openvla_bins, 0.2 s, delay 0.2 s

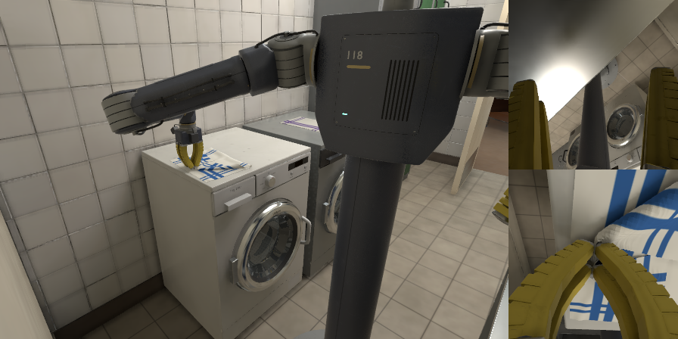R -251 -14 1188, 1 92 39, 75 -27 61, 0. L 289 51 245, 1 92 40, -100 3 -4, 110. Camera 1319, -1 -92 -40

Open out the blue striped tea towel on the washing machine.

128 128 128 128 128 128 93 128 128 128 128 128 128 255
